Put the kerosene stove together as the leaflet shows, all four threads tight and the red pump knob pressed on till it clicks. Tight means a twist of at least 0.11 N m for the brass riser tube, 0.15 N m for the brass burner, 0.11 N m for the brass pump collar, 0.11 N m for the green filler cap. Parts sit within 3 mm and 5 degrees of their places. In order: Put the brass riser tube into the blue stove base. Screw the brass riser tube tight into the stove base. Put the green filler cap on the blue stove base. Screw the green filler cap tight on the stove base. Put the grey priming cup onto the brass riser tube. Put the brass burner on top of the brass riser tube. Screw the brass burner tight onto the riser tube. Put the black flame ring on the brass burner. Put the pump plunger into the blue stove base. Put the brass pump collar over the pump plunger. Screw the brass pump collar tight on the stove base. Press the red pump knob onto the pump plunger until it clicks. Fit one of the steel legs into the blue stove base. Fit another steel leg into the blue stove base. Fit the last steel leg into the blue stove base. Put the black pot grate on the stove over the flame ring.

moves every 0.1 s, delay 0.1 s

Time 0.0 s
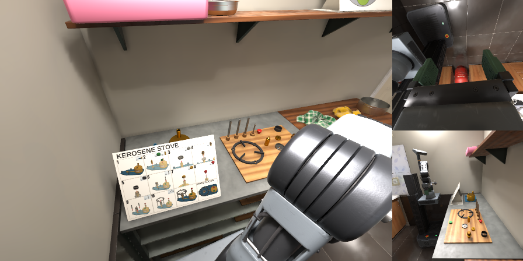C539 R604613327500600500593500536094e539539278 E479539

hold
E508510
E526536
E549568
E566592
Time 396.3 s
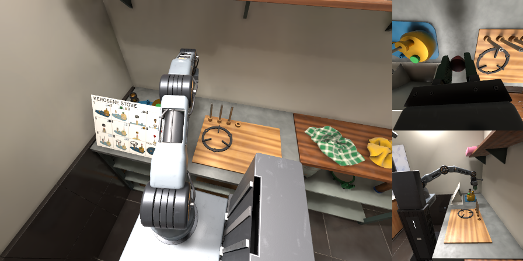C552 R493645442501598518600500494028e487579351 E425552

B562500498
B558500498
B553500498
B544500498
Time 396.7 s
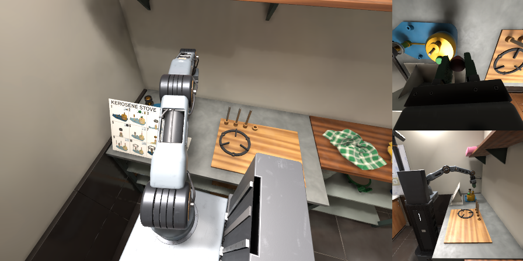C552 R493645442501598518600500494028e488579350 E425552

B533500499
B522500500
B509500500
hold
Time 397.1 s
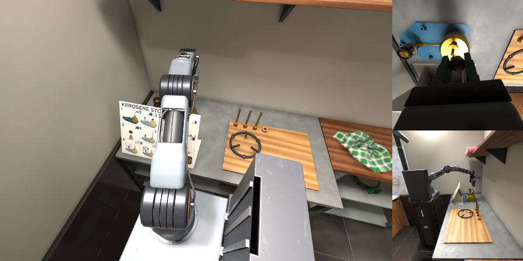C552 R494645442501598518600500494028e488579350 E425552

hold
hold
hold
hold
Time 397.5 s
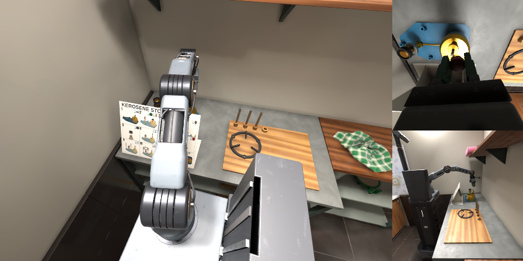C552 R493645442501598518600500494028e488579350 E425552

hold
hold
R498502500
R497504499
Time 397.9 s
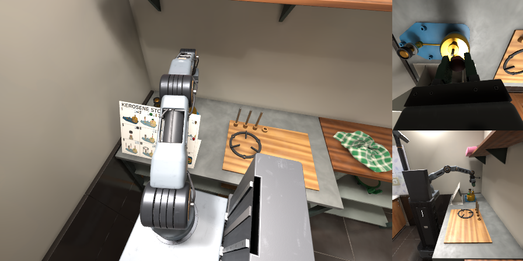C552 R493645442501598518600500494028e487579351 E425552

R494507499
R493508499
R492509499
R493507500
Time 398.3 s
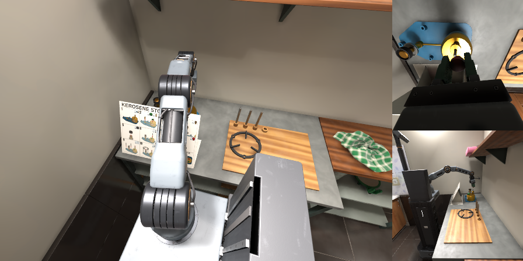C552 R490649442501598518600500494028e486579351 E425552

R495504501
R497502500
R499501500500499500500
R500500500
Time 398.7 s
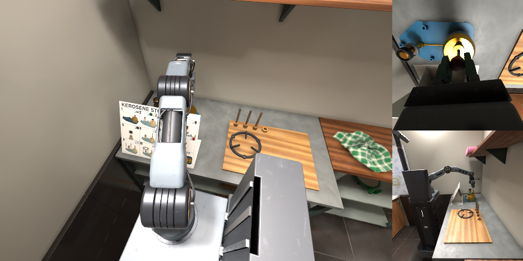C552 R489650442501598518600500494028e485580351 E425552

hold
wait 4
R500500499
R500501498
R500503498
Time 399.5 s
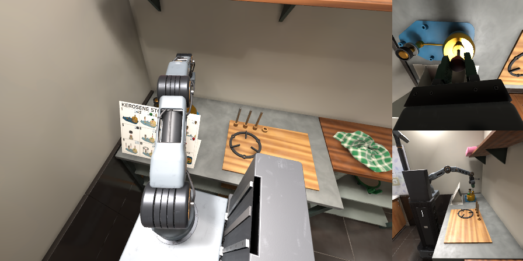C552 R489651442501598518600500495028e485579351 E425552

R500504498
R499504499
R499503499
R500504499
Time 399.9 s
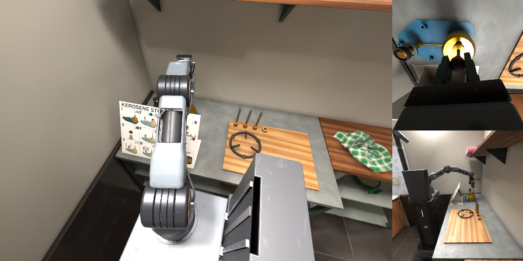C552 R488652441501598518600500495028e485579351 E425552

R500504499
R500504500
R500504500
R500503500
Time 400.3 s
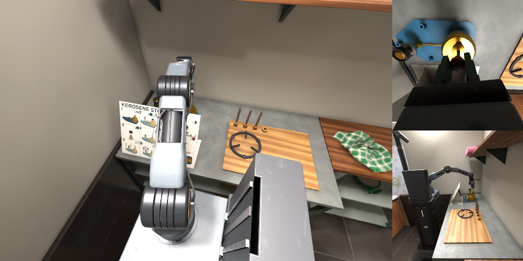C552 R488654441501598518600500495028e485580351 E425552

R500503500
hold
R500501500
hold
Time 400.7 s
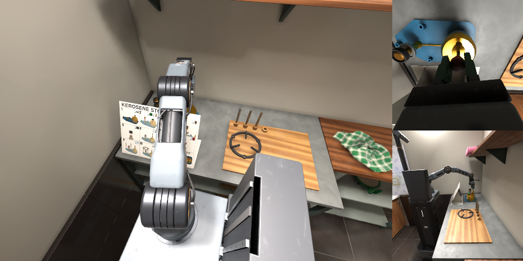C552 R489655441501598518600500495028e485580351 E425552

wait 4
R500500500
R500501500
R500502500
R500503500
R500503500
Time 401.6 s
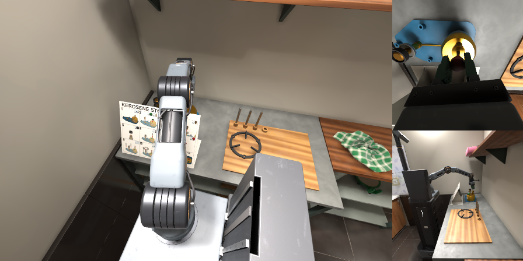C552 R489656441501598518600500495028e485581351 E425552

R500503500
R500502499
R500502499
R500503499
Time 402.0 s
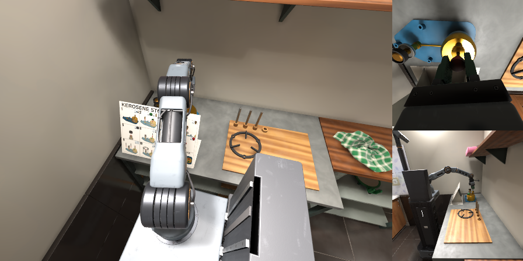C552 R489656441501598518600500495028e485581352 E425552

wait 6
R500503499
hold
R500504498
hold
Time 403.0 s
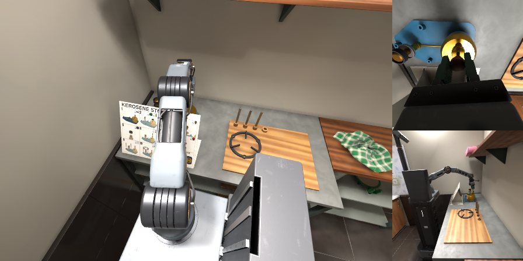C552 R489657441501598518600500495028e485581351 E425552

R500505499
R499506499
R499507499
R499508498
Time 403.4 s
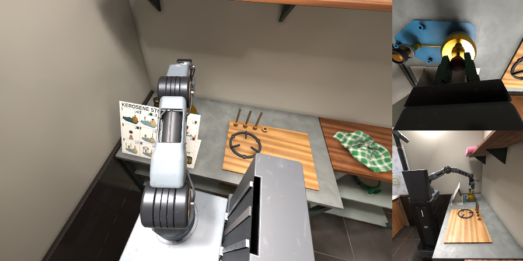C552 R488657441501598519600500494028e485581352 E425552

hold
R499508499
hold
hold
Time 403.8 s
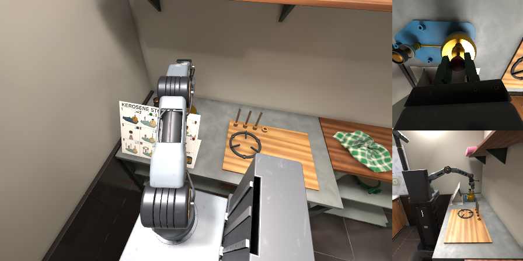C552 R488657441501598519600500494028e485581352 E425552

hold
R500508499
hold
hold
hold
R499509499
R499510499
R499511499
R500512499
hold
R500513499
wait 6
R500511499
R500509499
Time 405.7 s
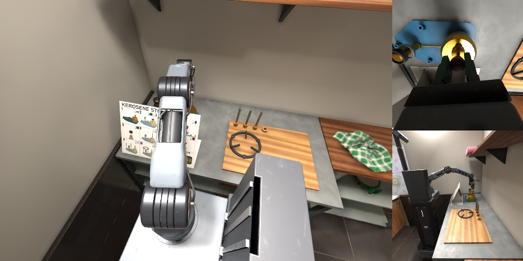C552 R489657441501598519600500495028e485581352 E425552

R500506499
R500502499
R499499499
R499496499
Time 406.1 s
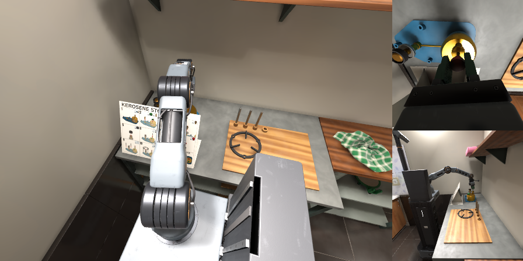C552 R489656441501598518600500495028e485580351 E425552

R500492500
R500490500
R500492500
R500494500
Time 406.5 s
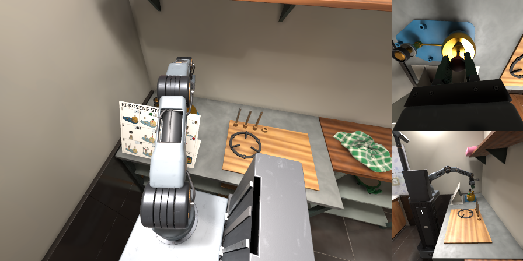C552 R489653441501598518600500495028e485580351 E425552

R501495499
R501496499
hold
hold
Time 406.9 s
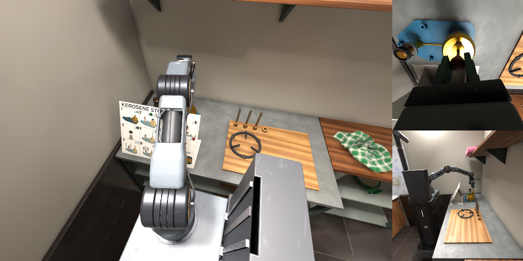C552 R489652441501598518600500495028e486579351 E425552

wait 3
R500501499
R500503499
R500506499
R500507499
R500507499
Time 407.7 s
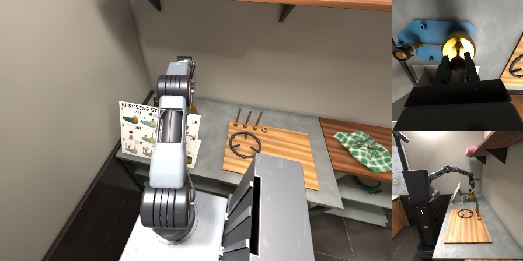C552 R489654441501598518600500495028e486579351 E425552

R500506499
R500505499
R500505499
R500504499
